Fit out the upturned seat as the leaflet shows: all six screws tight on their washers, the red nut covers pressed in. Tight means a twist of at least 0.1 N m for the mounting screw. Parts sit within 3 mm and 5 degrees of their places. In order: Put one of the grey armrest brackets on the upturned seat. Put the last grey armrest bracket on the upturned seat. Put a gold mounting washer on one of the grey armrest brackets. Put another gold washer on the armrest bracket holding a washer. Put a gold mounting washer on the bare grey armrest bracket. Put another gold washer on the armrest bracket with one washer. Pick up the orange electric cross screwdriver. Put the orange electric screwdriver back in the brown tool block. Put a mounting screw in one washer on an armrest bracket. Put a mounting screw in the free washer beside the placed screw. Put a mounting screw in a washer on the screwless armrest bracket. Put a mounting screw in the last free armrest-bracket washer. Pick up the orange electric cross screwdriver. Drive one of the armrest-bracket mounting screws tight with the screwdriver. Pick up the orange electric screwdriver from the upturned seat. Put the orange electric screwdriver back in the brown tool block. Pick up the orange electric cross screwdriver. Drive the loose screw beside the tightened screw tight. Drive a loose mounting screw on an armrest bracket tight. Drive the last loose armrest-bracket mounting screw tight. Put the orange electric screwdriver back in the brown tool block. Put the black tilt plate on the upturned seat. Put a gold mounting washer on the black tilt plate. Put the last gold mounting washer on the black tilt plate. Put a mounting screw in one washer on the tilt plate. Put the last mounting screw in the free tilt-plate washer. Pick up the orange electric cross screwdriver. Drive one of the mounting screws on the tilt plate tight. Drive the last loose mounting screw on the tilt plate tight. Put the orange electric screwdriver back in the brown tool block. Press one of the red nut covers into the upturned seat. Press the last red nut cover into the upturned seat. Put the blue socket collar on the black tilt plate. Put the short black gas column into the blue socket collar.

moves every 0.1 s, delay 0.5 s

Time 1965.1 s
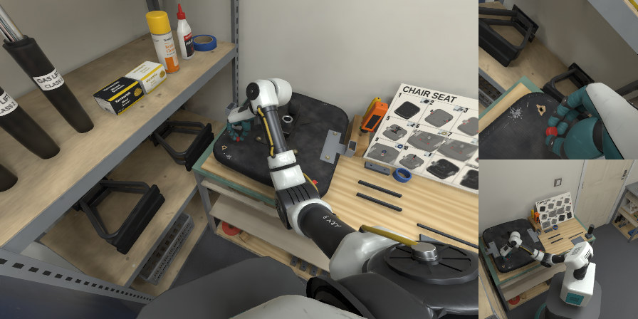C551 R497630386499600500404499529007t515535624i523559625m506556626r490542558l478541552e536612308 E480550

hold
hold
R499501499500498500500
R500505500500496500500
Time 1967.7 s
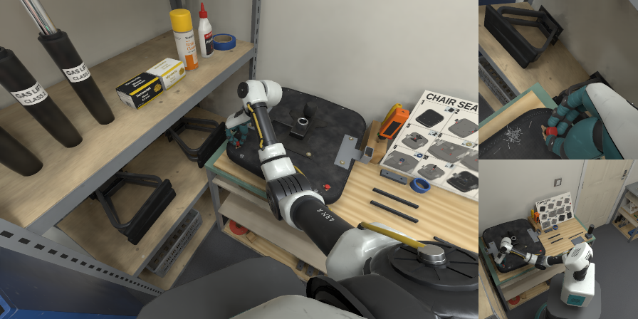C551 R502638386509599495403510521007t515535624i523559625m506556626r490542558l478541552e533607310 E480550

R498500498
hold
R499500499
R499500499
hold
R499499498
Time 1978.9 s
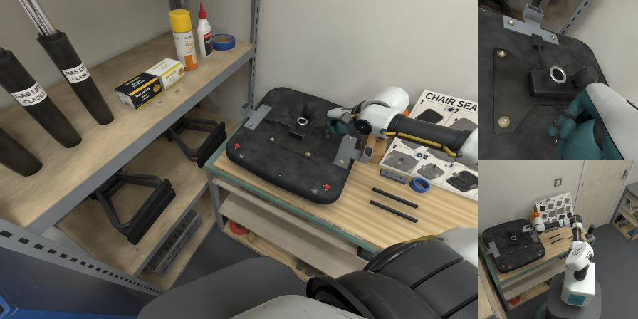C551 R583625381499600500463500593000t521544580i517548625m506543574r490541566l478539560e618556284 E480550

B494474439
B494475440
B495478448
B497484461
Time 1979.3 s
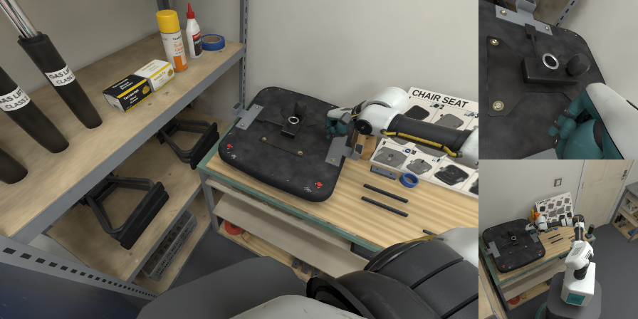C551 R586625382500600500465500594000t521544580i517548625m506543574r490541566l478539560e618556286 E480550

B498491480
hold
hold
hold
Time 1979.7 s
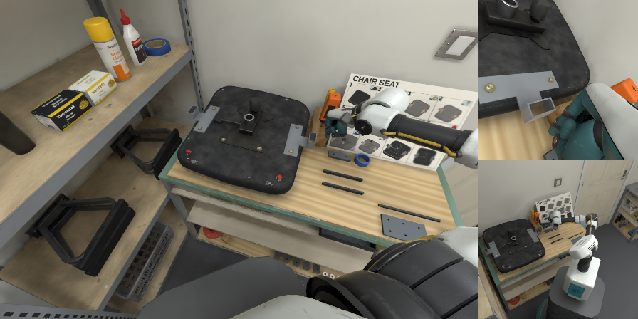C551 R584628380499600500465500594000t521544580i517548625m506543574r490541566l478539560e614558285 E480550

hold
hold
hold
hold
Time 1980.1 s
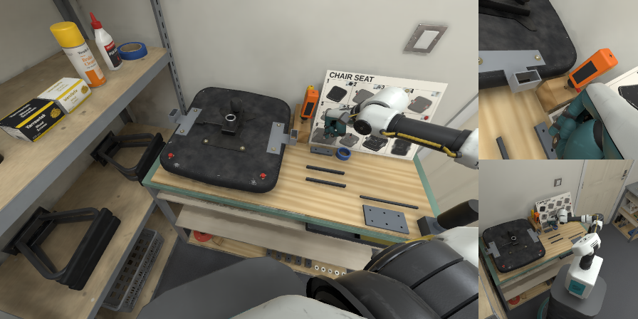C551 R581623383499600500463500593000t521544580i517548625m506543574r490541566l478539560e616553287 E480550

hold
hold
Rt500501503i499504501m500500501
Rt499498518i499519504m499502514
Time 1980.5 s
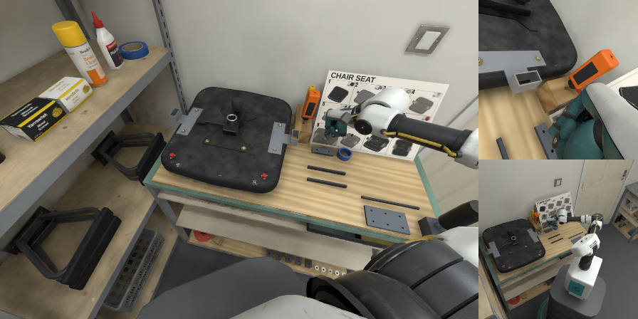C552 R582627378499600500463500593000t521544580i517548625m506543574r490541566l478539560e617558282 E480550

Rt497481539i501536504m498513535
Rt495452540i504549500m499544547
Rt496447524i505539496m501554535l501500500
Rt498464506i506524495m502548516
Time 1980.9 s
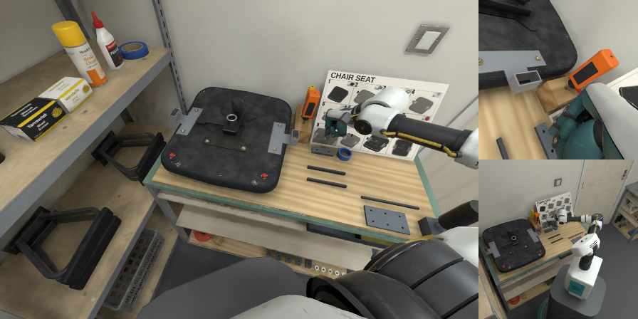C552 R582627378499600500463500593000t521544580i517548625m506543574r490541566l478539560e617558282 E480550

Rt499484498m502526502
Rt500494498m500511500
hold
hold
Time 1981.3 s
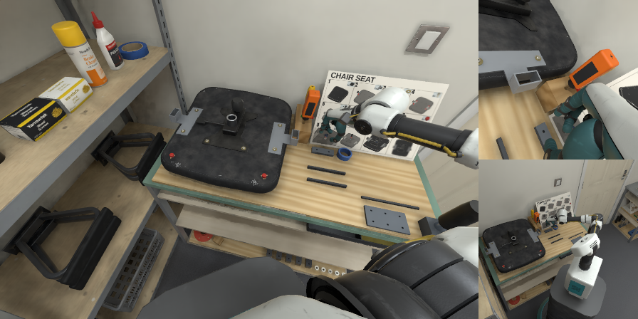C552 R582627378499600500463500593049t517515624i519590628m504568619r490541566l478539560e617558282 E480550

Rm500501500
R501499499t499511502i500490502m500493500e500505498
R507502501500502500500t499516502i500485501m500488500e500522494
R515507504501505500500
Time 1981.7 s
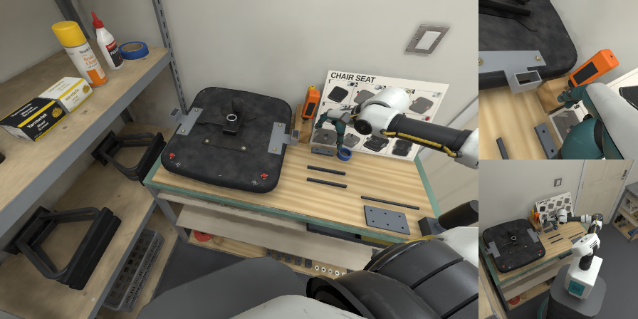C552 R582627378499600500463500593096t515488623i524606624m506605626r490541566l479539560e617558282 E480550

R525512506501507500500i500497500m500496500
R533516507501509500500i500499500m500495500
R538518508501510500500t500492499i500497500m500498500l500500499
R539520508501511500500t500499500i500494500m500493499r500500497l500500498
R538521509501510500500i500501500m501500500r500499500l500500499
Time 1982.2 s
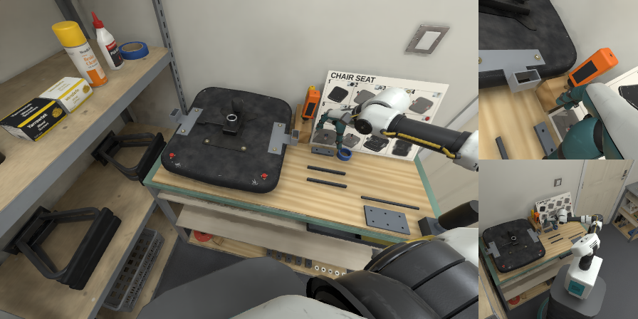C552 R583628379499600500463500593088t515495624i524597626m506600626r490541566l479539560e617561281 E480550

R536524509501509499500t501509499i500501500m500498500r500500499
R527526509501506499500t500509499i500499500m500499500r500500497l501500497
R517526508500504499500t500499499i500501500m500500499r500500501l500500501
R509521506i500501500m500501500
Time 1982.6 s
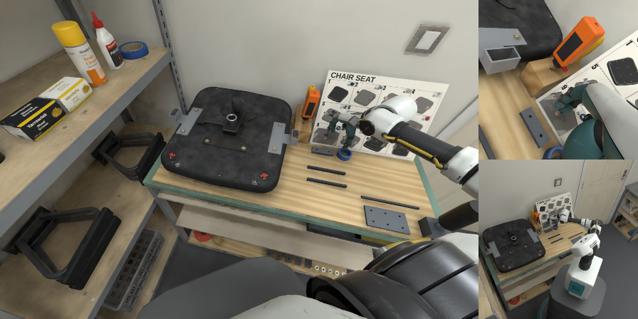C552 R596634382499600501475499597074t515502625i524591626m506592626r490541566l479539560e615573279 E480550

R505514503r500500502l500500502
R502506501r500500501
hold
hold
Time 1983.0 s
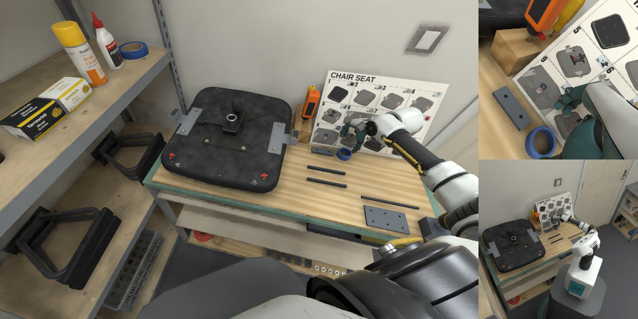C552 R610644386499600502487498599067t515507625i524590626m506590625r490540564l479539558e609587280 E480550

hold
R499501498
R499505497
R499509497
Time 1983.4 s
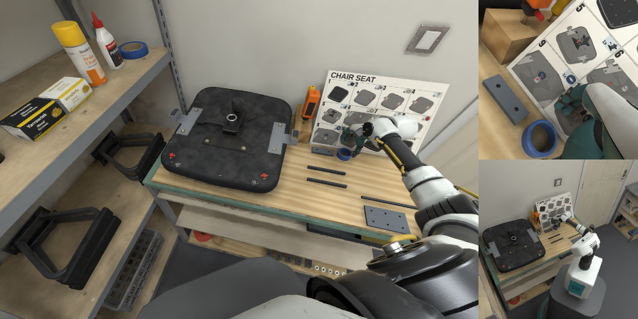C552 R613652388499600502488498599072t515504624i524591626m506591625r490540566l478539559e603594283 E480550

R499511498
R499512498
R499512499
R500510499
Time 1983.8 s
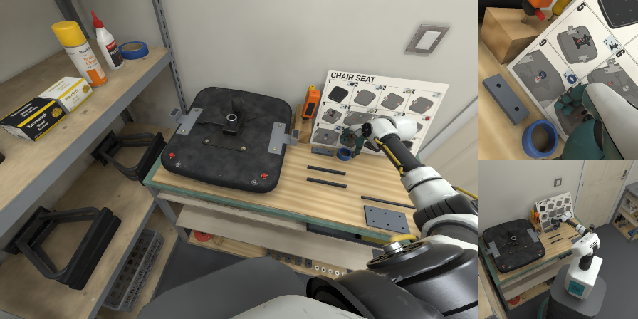C552 R613652388499600502488498599072t515503624i524591626m506591625r490540566l478539559e603594283 E480550

R499507500
R499503500m500502500
hold
hold
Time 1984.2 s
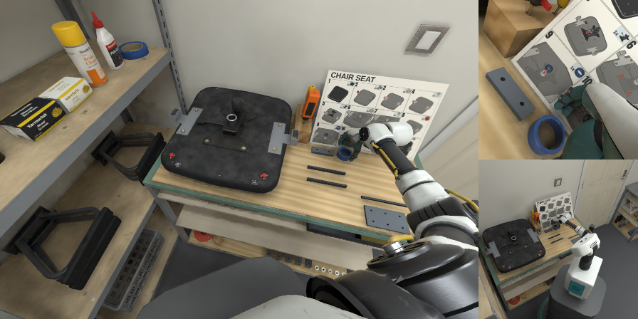C552 R613657387499600502488498599071t515503624i524591626m506589625r490540566l478539559e601597284 E480550

Rm499503500
hold
Rt500506500i500496500m500495500
Rm500495500
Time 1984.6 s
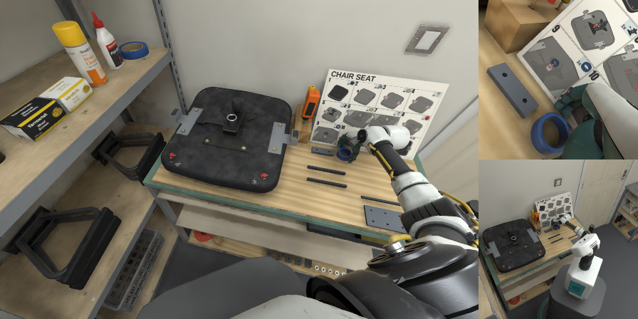C552 R614660387499600503488497599071t515503624i524591626m507589625r490540566l478539559e599599285 E480550

Ri500496500m500495500
R499498499t500505500i500496500m500495500
Rt500505500i500495500m500495500
Rm500495500
Rt500504500i500495500m500495500
Rt500504500i500495500m500495500
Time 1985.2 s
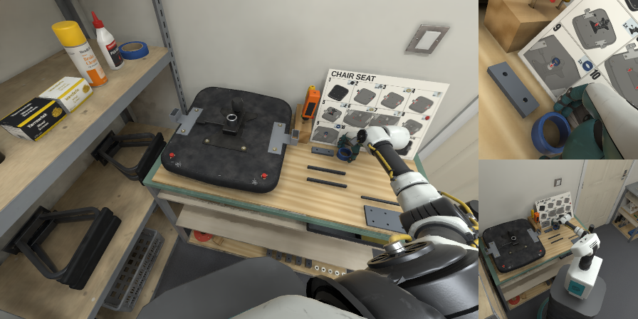C552 R614661387499600502488498599063t515508624i524587626m506586625r490540566l478539559e599599284 E480550

Rt500499500i500495500m500499500
Ri500495500m500501500
Rt500505500i500498500m500498500
Rt501513499i500497500m500494499r500500498l500501498
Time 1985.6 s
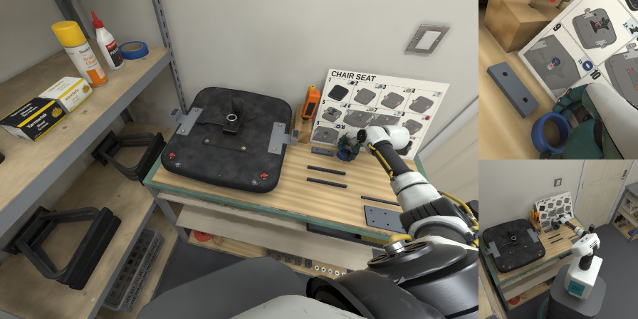C552 R613661387499600502488498599053t515513624i524582626m506580625r490540566l478539559e599599284 E480550

Rt501518498i499495499m500492498r500500497l501500497
Rt501515498l501501497
Rt501516498i499492499m500491498r500500497l501501498
Rr500500497l501501498
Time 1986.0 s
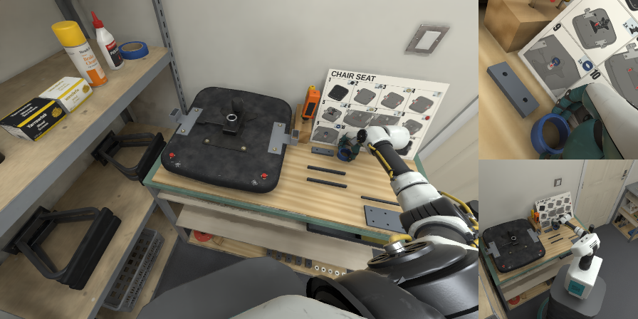C552 R613661387499600502488498599052t515511624i524578626m506579625r490540566l478539559e599599284 E480550

Rl500500498
Rr500500497l500500498
hold
R499496499r500501497l500501498
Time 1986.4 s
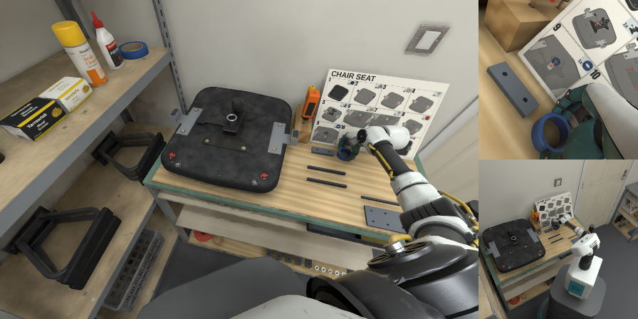C552 R613661387499600502488498599049t515514624i524578625m506578625r490540563l479540556e599599284 E480550

R499489498
R498480497501501500500
R496468496501502500500r500501499l500501498
R492459495500502500500
R484456495
